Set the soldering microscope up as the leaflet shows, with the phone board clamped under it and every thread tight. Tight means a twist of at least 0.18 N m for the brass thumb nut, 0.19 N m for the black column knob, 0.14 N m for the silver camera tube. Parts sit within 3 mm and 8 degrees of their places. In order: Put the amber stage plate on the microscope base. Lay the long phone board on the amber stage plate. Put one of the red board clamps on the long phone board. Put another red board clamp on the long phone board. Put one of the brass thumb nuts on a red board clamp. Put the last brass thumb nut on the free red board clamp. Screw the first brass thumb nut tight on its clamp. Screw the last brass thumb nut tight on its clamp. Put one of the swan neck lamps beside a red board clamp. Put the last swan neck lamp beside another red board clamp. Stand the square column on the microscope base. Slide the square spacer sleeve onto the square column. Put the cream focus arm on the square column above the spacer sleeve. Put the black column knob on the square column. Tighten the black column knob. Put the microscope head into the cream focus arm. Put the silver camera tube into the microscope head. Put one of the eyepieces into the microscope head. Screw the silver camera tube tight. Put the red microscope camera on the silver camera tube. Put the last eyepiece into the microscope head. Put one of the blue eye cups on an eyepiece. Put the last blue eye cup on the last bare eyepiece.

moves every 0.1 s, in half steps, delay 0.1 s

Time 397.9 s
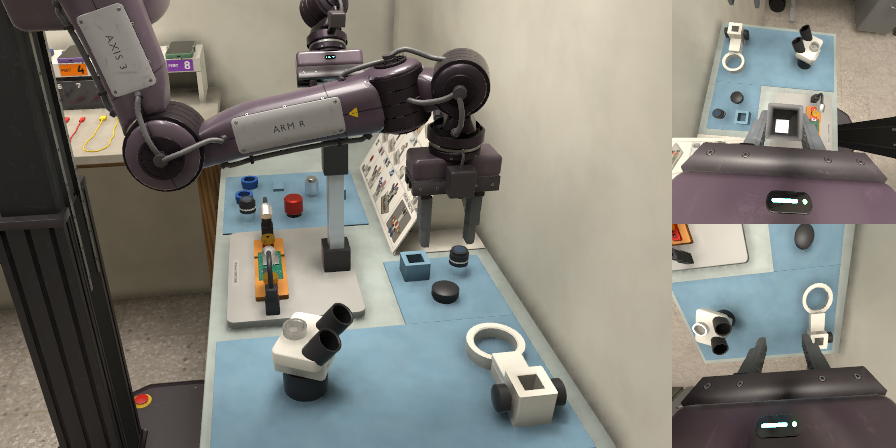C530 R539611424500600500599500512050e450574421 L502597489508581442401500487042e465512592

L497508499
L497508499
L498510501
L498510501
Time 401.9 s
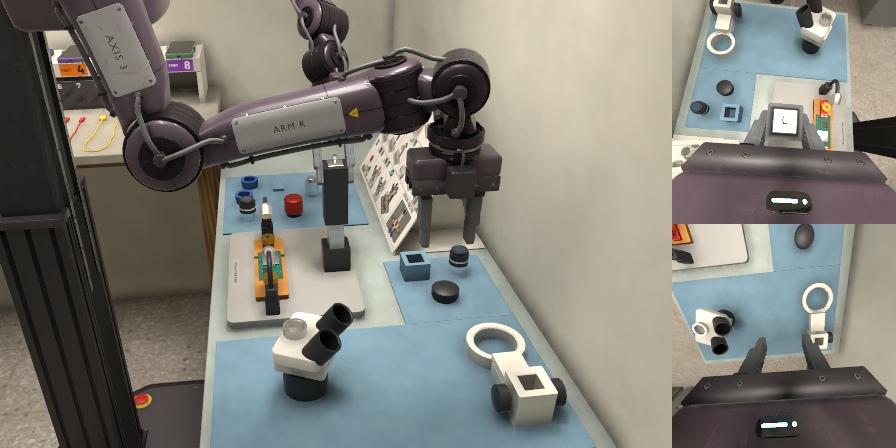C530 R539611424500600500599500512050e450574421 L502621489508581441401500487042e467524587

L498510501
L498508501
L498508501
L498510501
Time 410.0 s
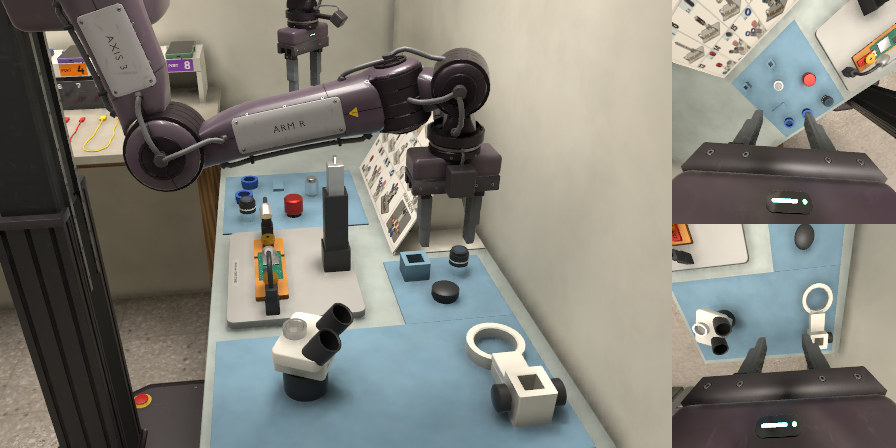C530 R539612424500600500599500512050e450575421 L486603567500600500439500420060e433504609

R499526498e503526501 L498526497e506522498
R496540498e503538501 L499540496e506538498
R499550498e501540502 L499548498e506544498
R499548498e502540503 L497546499e504542499
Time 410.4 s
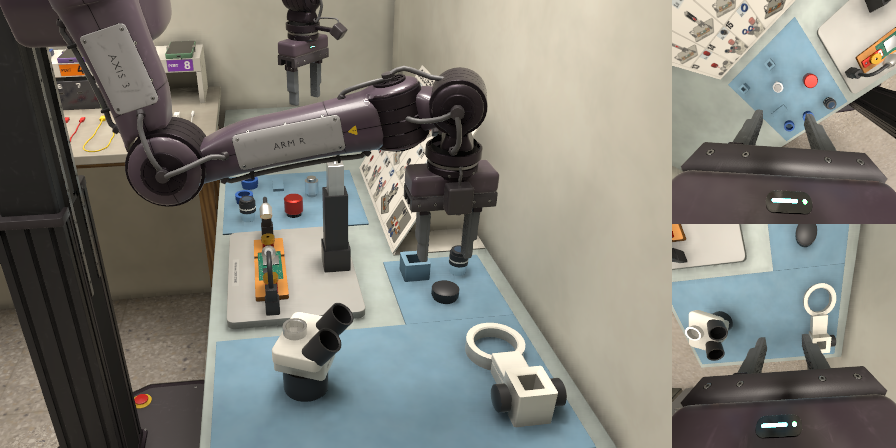C530 R539620424500600500599500512050e450582421 L486611567499600500439500420060e433511609

R497540499e503540501 L497540499e504540499
R496540498e504540499 L499540498e504540499
R498540497e504540499 L498538497e504540499
R499540498e506540501 L499538498e503542501
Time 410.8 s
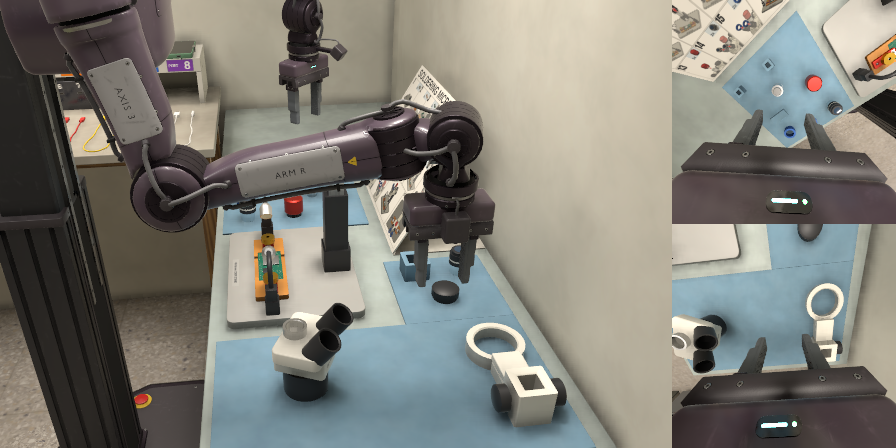C530 R539631424500600500599500512050e450591421 L486622567500600500439500420060e434521609

R499538498e506540501 L499538498e502542499
R499540498e503540501 L497540499e503540501
R499538498e503540501 L497538499e503540501
R497530499e504540499 L499530498e500538500
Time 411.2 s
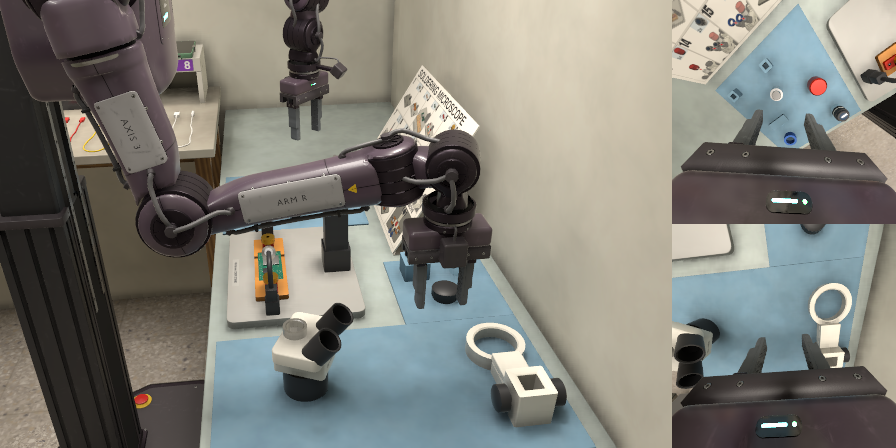C530 R539639424500600500599500512050e450600421 L485630567500600500439500420060e433530609

R497516499e506530498 L498516497e500528500
hold
hold
R498500497
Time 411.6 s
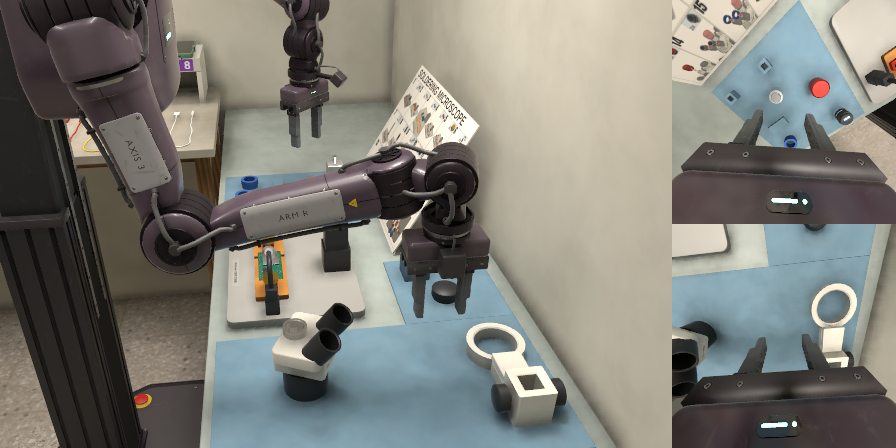C530 R539641424501600500599499512050e450604421 L485632567500600500439500420060e433533609

hold
hold
R499500498
R502500496500494500500
R507502493497482499500
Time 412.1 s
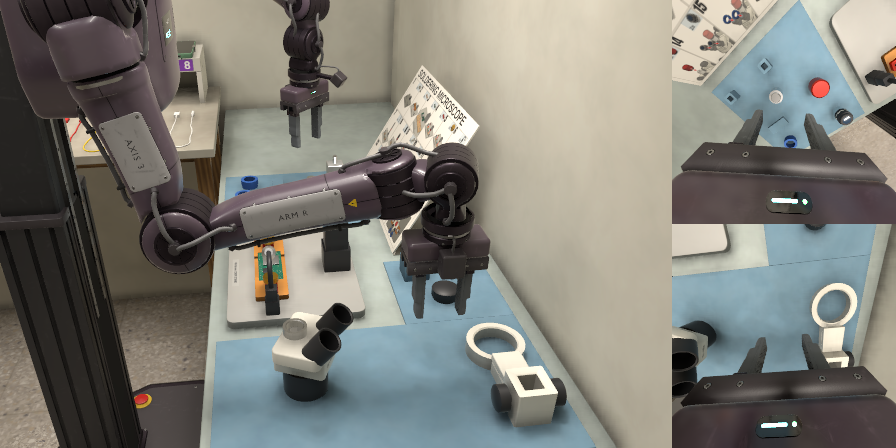C530 R540641423500600500599500516050e451604421 L485632567500600500439500420060e433533609

R515504490494470499500
R523506484493458500500
R528506481492446503500
R532508479491436504500
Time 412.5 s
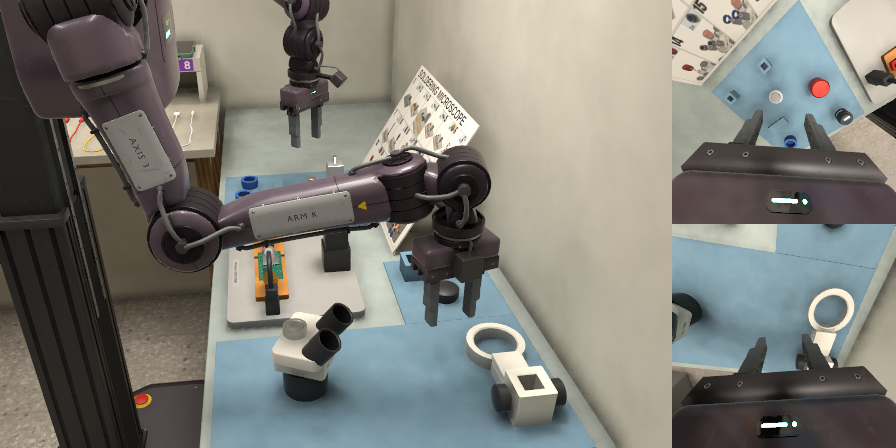C530 R544643421500600495589502545050e455603420 L485632567500600500439500420060e433533609

R537508480491426504500
R540508478492416506500
R540508478492408506500
R542508479493404507500
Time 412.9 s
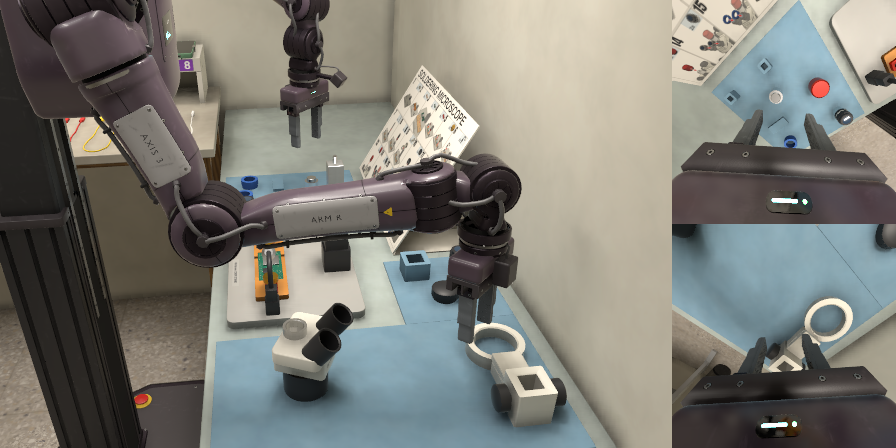C530 R553645416501599488545510589050e463600418 L485632567500600500439500420060e433533609

R539508483495400511500
R536506485496398512500
R533506488499396513500
R528504491501398512500
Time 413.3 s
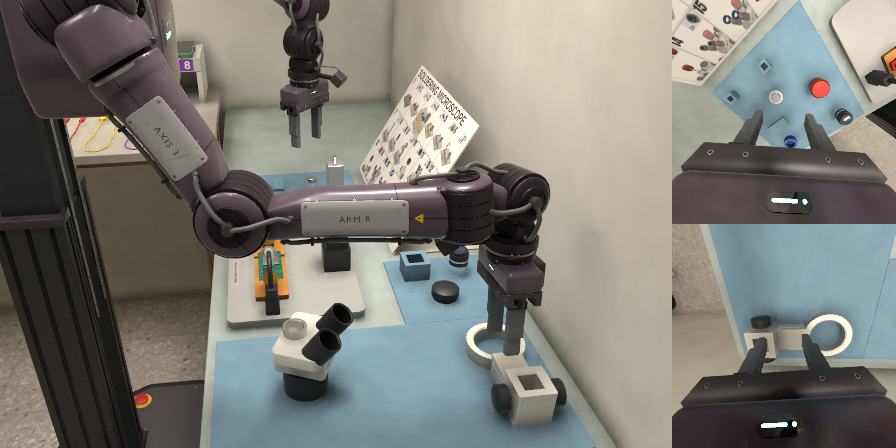C530 R562647413502599487467513593050e472594416 L485632567500600500439500420060e433533609

R522502493502402511500
R515500497505404511500
R510498501507410510500
R507496503507420507500
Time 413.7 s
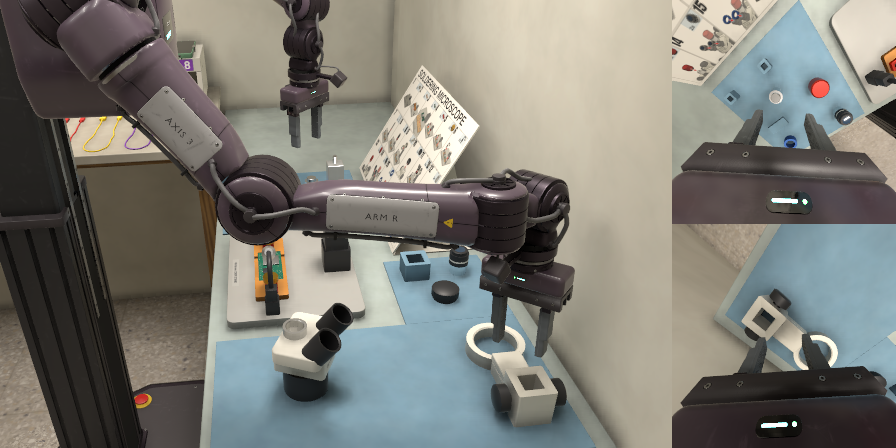C530 R567647413502600492408505540050e479588413 L485632567500600500439500420060e433533609

R502494503509428506500
R499494506508438504500
R498494504507450503500
R495496503507462503500
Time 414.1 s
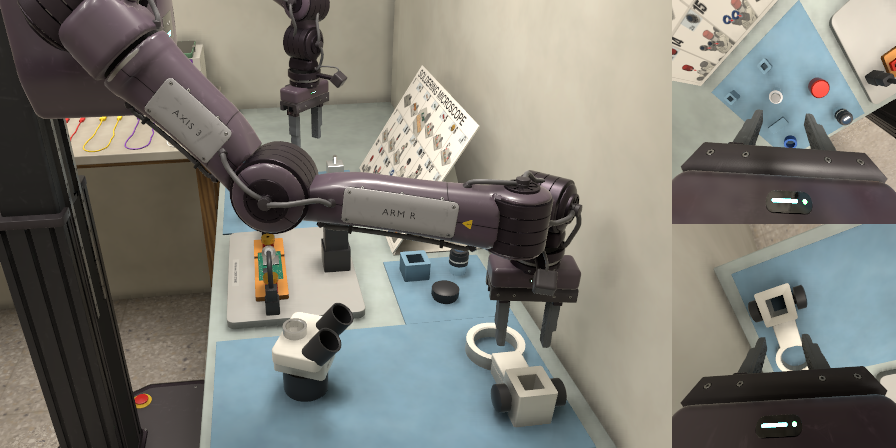C530 R567646414501600498400501496050e484583412 L485632567500600500439500420060e433533609

R497496502504474502500
R496496501503486501500
hold
R497498499
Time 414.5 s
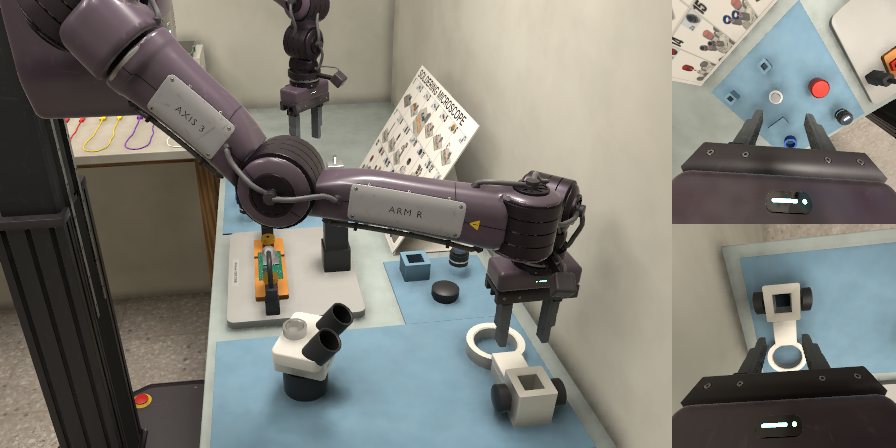C530 R567646414500600500401500486050e485582411 L485632567500600500439500420060e433533609

hold
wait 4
R496496501
hold
hold
